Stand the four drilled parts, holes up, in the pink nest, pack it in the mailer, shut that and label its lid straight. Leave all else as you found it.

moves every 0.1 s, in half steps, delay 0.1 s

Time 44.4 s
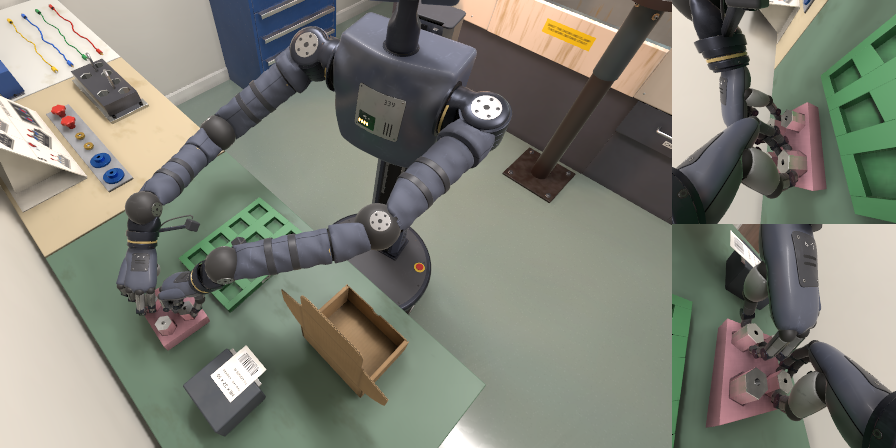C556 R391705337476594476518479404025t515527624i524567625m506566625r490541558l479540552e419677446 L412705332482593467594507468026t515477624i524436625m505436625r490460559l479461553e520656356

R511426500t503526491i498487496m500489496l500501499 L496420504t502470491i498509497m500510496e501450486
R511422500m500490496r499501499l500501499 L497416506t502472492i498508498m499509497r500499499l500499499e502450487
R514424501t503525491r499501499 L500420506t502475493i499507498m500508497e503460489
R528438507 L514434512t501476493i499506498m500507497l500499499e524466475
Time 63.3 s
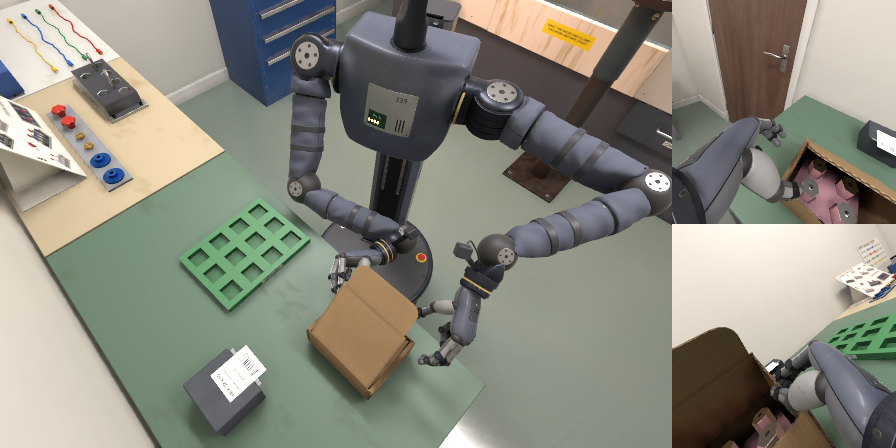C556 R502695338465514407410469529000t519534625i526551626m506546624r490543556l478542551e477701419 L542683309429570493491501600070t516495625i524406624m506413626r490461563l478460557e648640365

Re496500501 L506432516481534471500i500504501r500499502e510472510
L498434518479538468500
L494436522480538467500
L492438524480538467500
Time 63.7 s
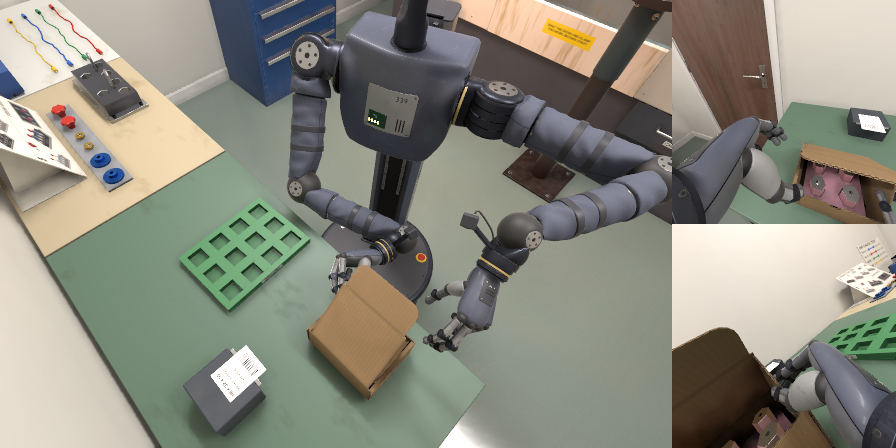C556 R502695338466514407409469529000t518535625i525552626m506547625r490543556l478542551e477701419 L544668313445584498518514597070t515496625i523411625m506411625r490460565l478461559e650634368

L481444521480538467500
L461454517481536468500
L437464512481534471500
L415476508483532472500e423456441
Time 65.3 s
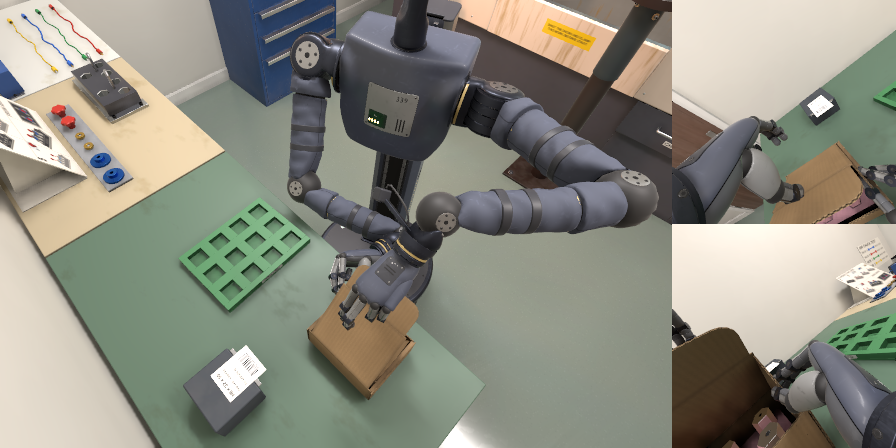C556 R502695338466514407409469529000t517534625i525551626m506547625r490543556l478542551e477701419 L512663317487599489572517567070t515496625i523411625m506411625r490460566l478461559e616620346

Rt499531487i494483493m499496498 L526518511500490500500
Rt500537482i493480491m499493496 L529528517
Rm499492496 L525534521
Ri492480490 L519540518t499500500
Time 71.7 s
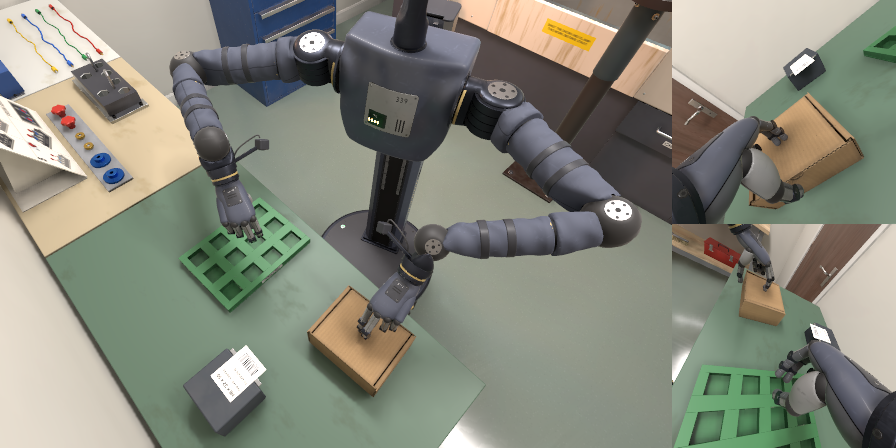C556 R449688376505600501540499408016t515531624i524562626m506562625r490541567l479539560e404645470 L522701325490599490566514574069t515496625i524411626m506412626r490460566l478461559e622637346

R478494512508476514500 Lm500502500
R493498504503492506500
hold
Lm500501500
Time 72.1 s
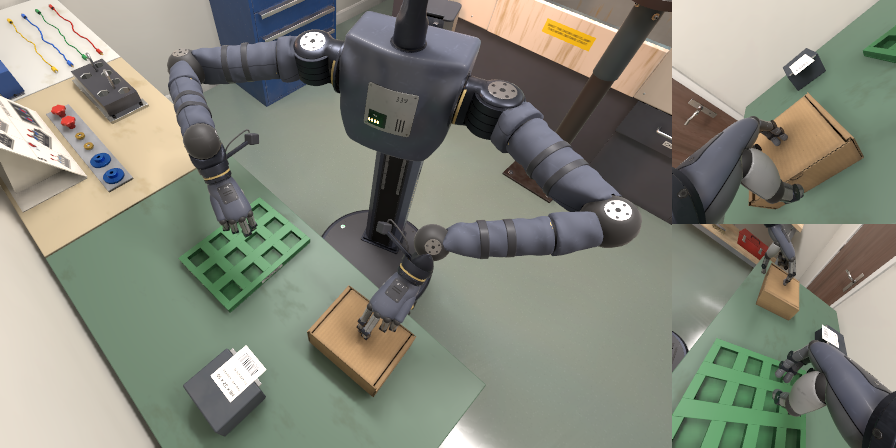C556 R444687379496600507553508415016t515531624i524562626m506562625r490541567l479539560e404643468 L522701325490599490566514574070t515496625i524411626m506411625r490460566l478461559e622637346

hold
hold
R501502499
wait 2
R501500499 Lm500501500
hold
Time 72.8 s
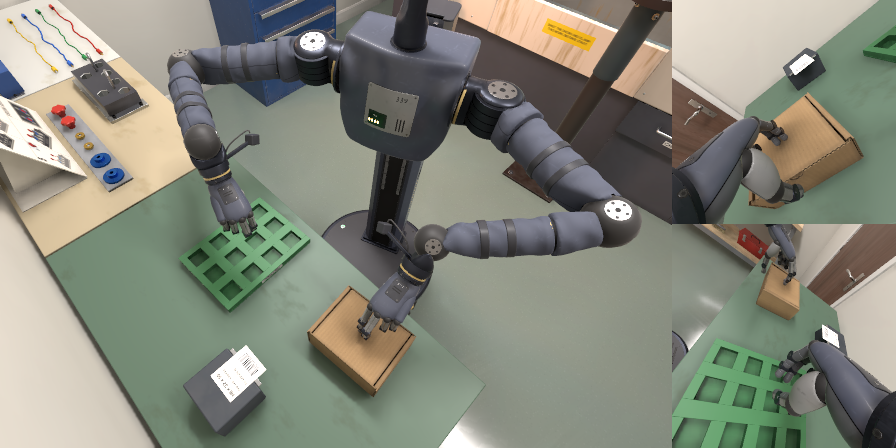C556 R444687378495600507553508415016t515531624i524562626m506562625r490541567l479539560e404643468 L522701325490599490566514574070t515496625i524411626m506411625r490460566l478461559e622637346

hold
L494464500501500501500t500493500i500507500m500509500
L483430497498500504500t500489500i500511500m500512500
L449442490488502511500t500489500i500511500m500512500
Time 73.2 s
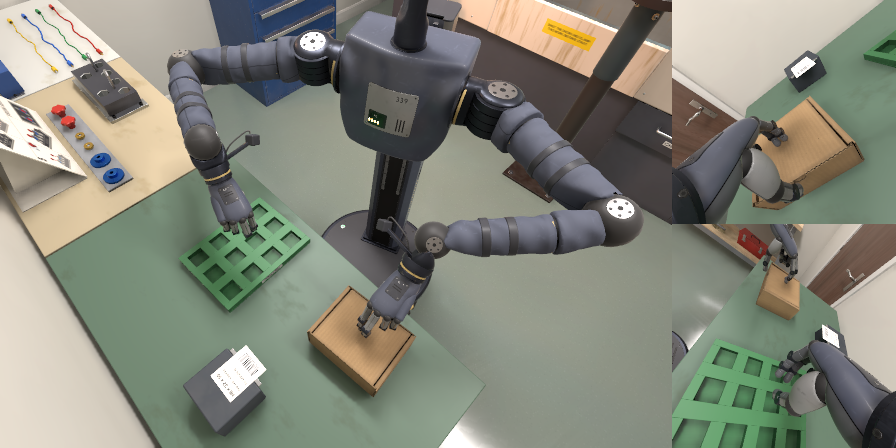C556 R444687378495600507553508415016t515531624i524562626m506562625r490541567l479539560e404643468 L521699325490599490566514574067t515495625i524412626m506413625r490460566l478461559e622636346

L419478483481502518500t500490500i500511500m500511500
Re500500500 L400498478478504520500t500491500i500505500m500505500e427528475
L396506476477504522500t500497500i500506500m500504500e423538479
L396506479476504525500t500497500e423548484
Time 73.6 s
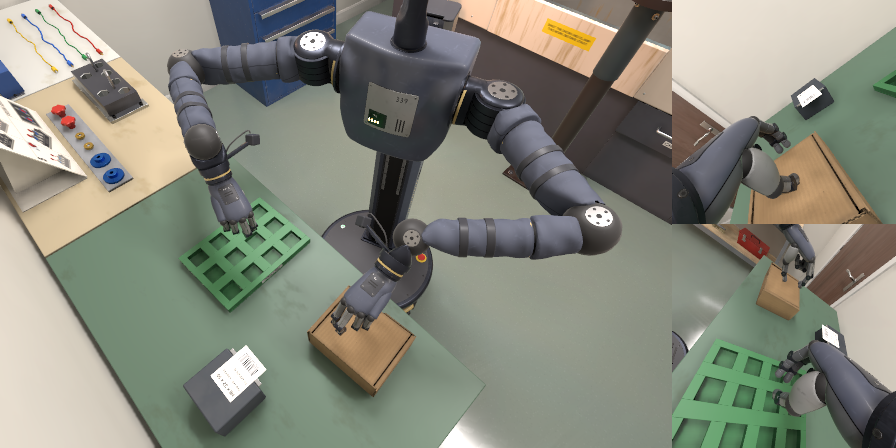C556 R444687378495600507553508415016t515531624i524562626m506562625r490541567l479539560e404643468 L503691320477595477564532569038t515480625i524426626m506428625r490460566l478461559e612638343

L396506479476504525500t500497499i500504499m500503499r500500499e423554490
L396506479475504523500t501489498i500506499m500506499r500500497l501500498e419556496
L396506479475504523500t500498500i500500499m500500501r500500499l501500500e421558503
L400510478476504525500i500498501m500498501r500500501e423556508
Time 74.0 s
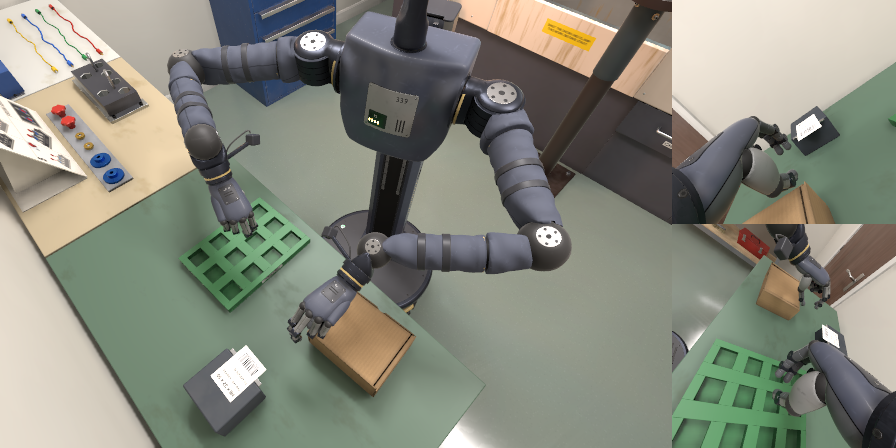C556 R445687378495600507553508415016t515531624i524562626m506562625r490541567l479539560e404643468 L479692315461584462559554560027t516474624i524432625m506432624r490460565l479461558e594648340

L412516478479504522500t499504501i500497501e429558514
R501500501 L438532481487502512500e447552516
L468542483494500505500t500501500e468542516
L488530490e487522509
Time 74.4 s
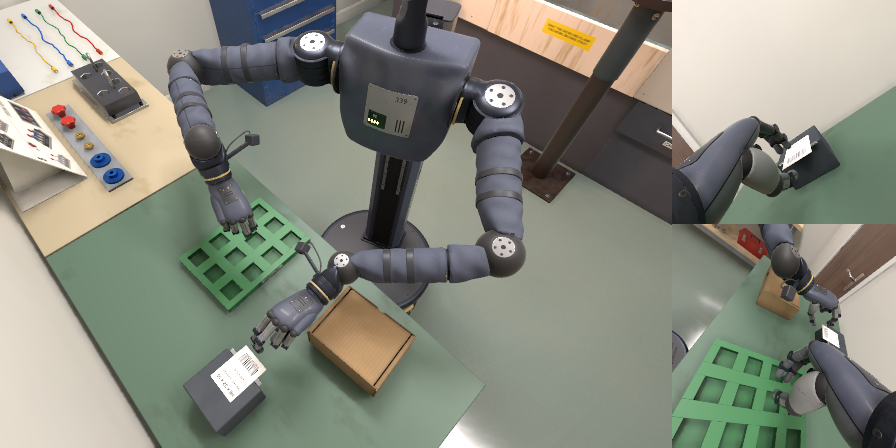C556 R444687378495600507553508415016t515531624i524562626m506562625r490541567l479539560e404643468 L463697310451574454553567552033t515477625i524429626m506429626r490460566l479461559e579659342

hold
hold
hold
hold
L486504485t500496500i500506500m500505500
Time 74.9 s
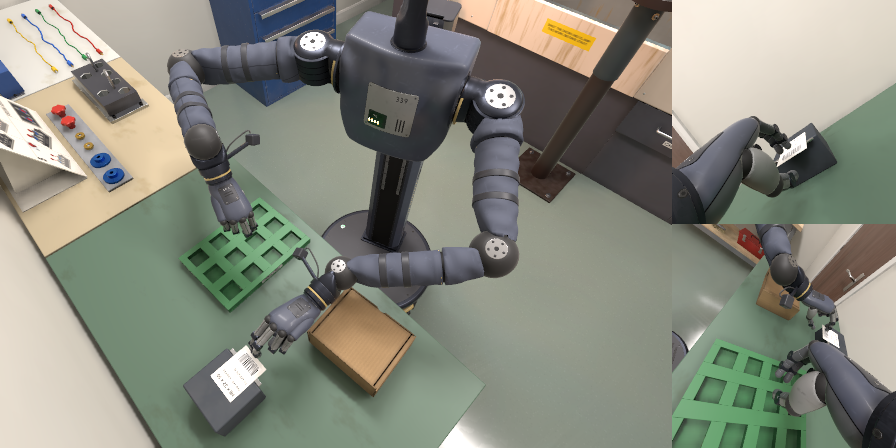C556 R444687378495600507553508415016t515531624i524562626m506562625r490541567l479539560e404643468 L462699309451574453553568551033t515477624i524429626m506429626r490460566l479461559e577662344

L473508471t500495500
L469506469t500495500i500507500m500506500
L474502475t500495500i500507500m500506500
L485498487t500496500i500507500m500506500
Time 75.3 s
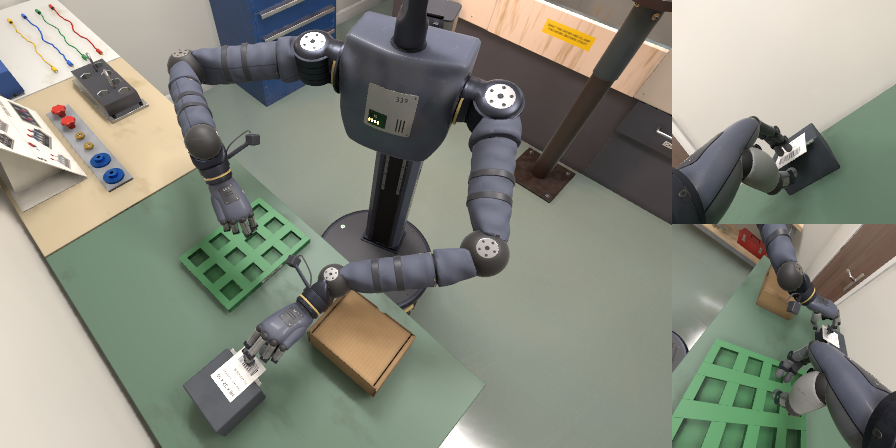C556 R444687378495600507553508415016t515531624i524562626m506562625r490541567l479539560e404643468 L457700304451574453553568551023t515472624i524435626m506434626r490460566l479461559e572663345

L495498494t500496500i500507500m500506500
Lt500496500i500507500m500506500
L500500500t500496500i500507500m500506500
Lt500495500i500506499m500506500
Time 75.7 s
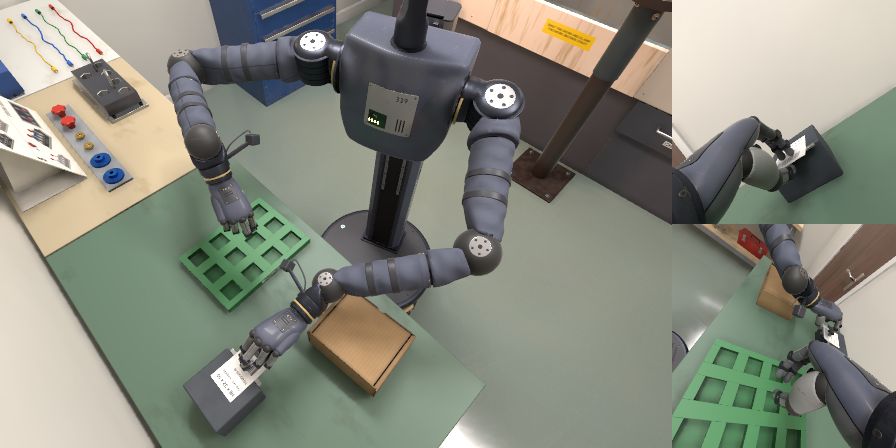C556 R445687378495600507553508415016t515531624i524562626m506562625r490541567l479539560e404643468 L455700302451574453553568551010t515468624i524443626m506441626r490460566l479461559e570663345

Lt500495500i500503499m500506500
L500500500t500494500
Lt500494498i499506498m500503498r500500499
L499502499t501493497i498507498m500505496r500500498l500500499
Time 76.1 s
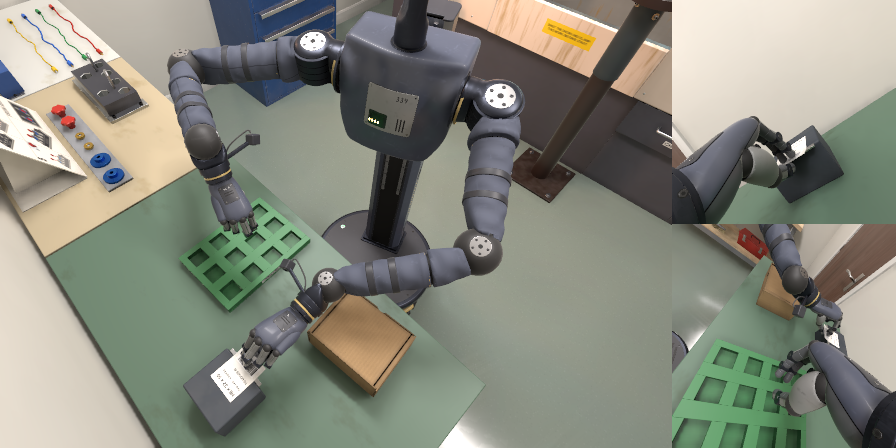C556 R445687379495600507553508415016t515531624i524562626m506562625r490541567l479539560e404643468 L455700302451573453553568551004t515465625i524447626m506446627r490460566l479461559e570663345

Lt501491497i498509498m499507496r500500497l500500498
Lt501491497i498509497m499507497r500500497l500500497
L500500500t501490497i498509497r500500497
L496488496t501489497i497509497r500500497l500500498e496484496
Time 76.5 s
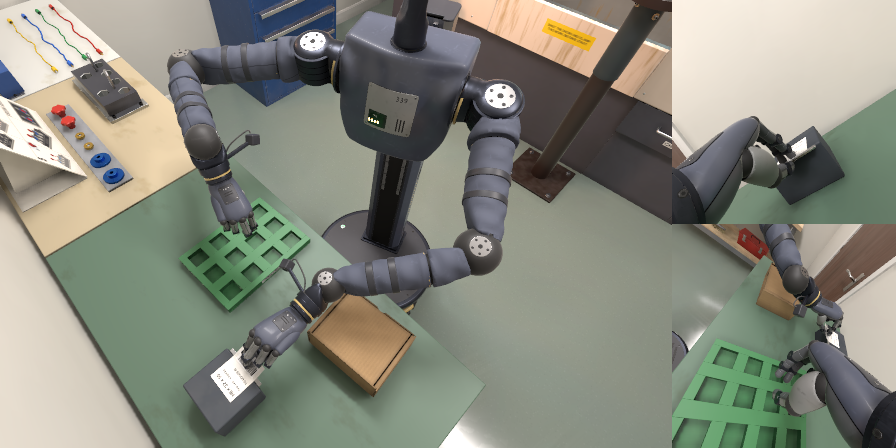C556 R445687379495600507553508415016t515531624i524562626m506562625r490541567l479539560e404643468 L455699302451573453552568551000t515462624i525449626m506448625r490460564l479460557e570663345

L492472494t501488496i497509496m500506497l500499498e493472493
L489460491t501487496r500499498
L490456493t502486495i497508497m500506497r500499498l500499498
L493454493t502484494
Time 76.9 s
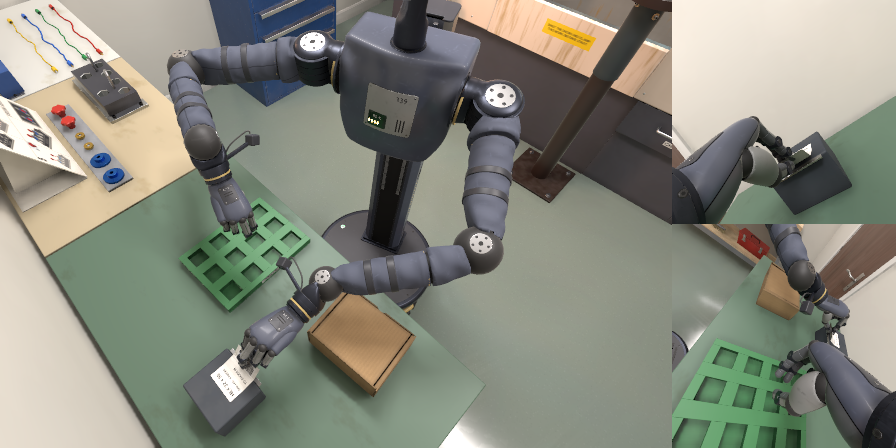C556 R444687378495600507553508415016t515531624i524562626m506562625r490541567l479539560e404643468 L453694301451574453553568551000t515462624i524452625m506450624r490460561l479460555e569658344

L496450496t502483494m499507497r500499498l500500498
L508444503t503482493i498507497m499508496e512462489
L525444512e527456485
L552460518500498500500t503480492i497509496m499509495r499499498l500499499
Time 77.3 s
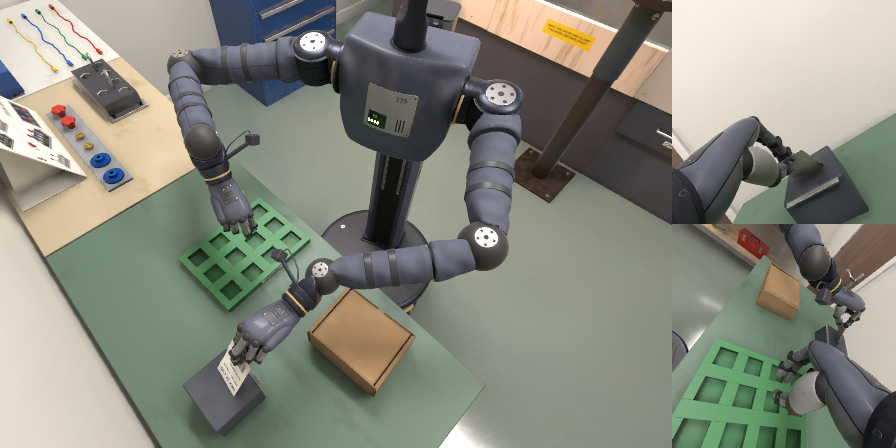C556 R444687378495600507553508415016t515531624i524562626m506562625r490541567l479539560e404643468 L453683300451574453553568551000t515461624i523452625m507450625r490458558l478459553e569651342

L576482523500496500500
L591494522500496500500
L598502523500496500500e592496496
L598504526500496500500
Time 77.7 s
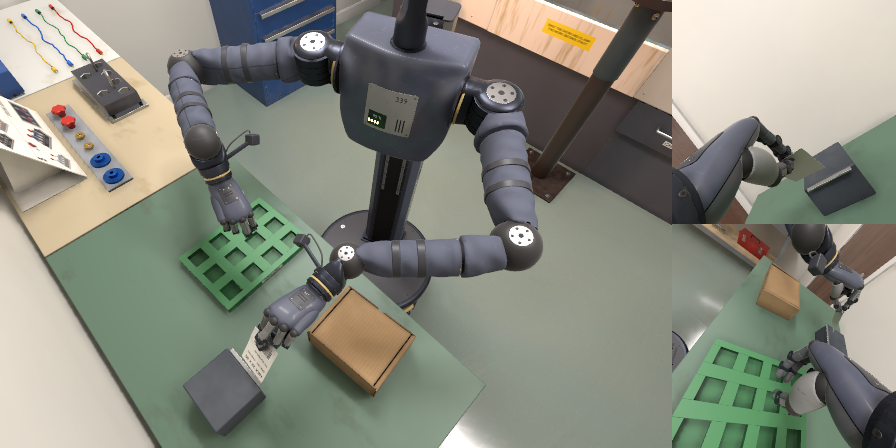C556 R444687378495600507553508415016t515531624i524562626m506562625r490541567l479539560e404643468 L468678305452573452551568552000t515461624i523451625m508450625r490458557l478458552e584648340

L598504526500496500500
L598504526501494499500
L598504526e588494519
L597502525500496500500e591492525
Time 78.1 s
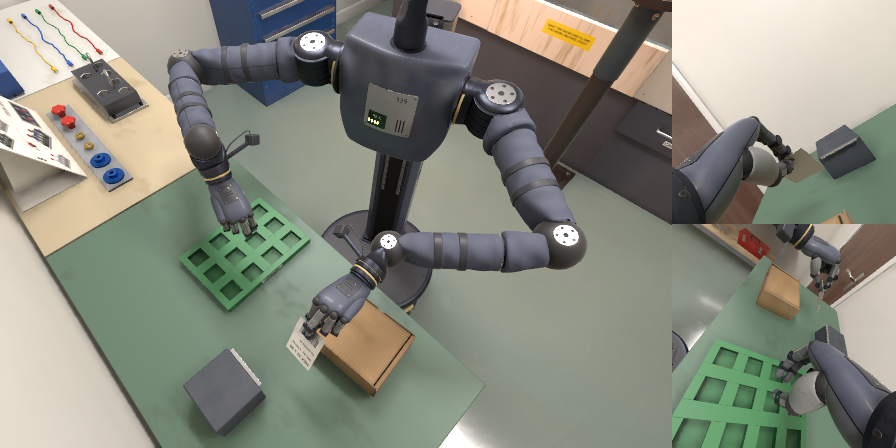C556 R444687378495600507553508415016t515531624i524562626m506562625r490541567l479539560e404643468 L489678311454573450549568554000t515461624i523451625m508450625r490458557l478458552e604648342

L595504523500494500500e588496530
L580508521e572502531
L557514518500498500500e553502525
L529510508
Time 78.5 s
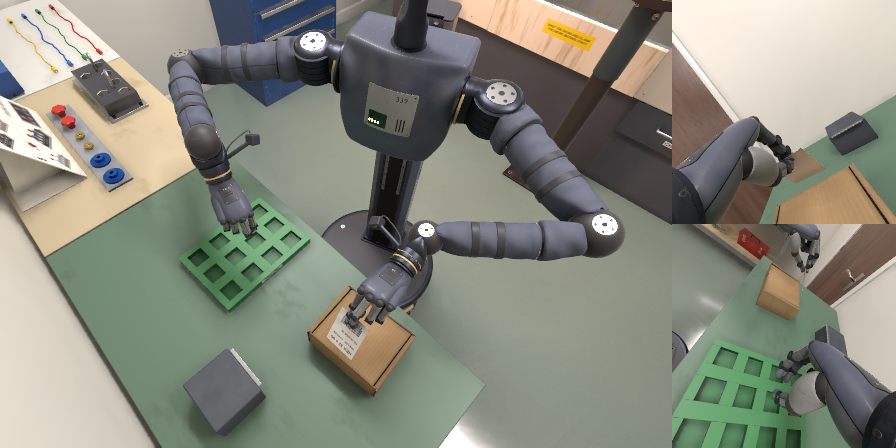C556 R445687378495600507553508415016t515531624i524562626m506562625r490541567l479539560e404643468 L509679316455573449548568556000t515461624i523451625m508450625r490458557l478458552e622647348

L510504502
Li498510496m497510494r500499499l500500499
hold
L500500500m499509495
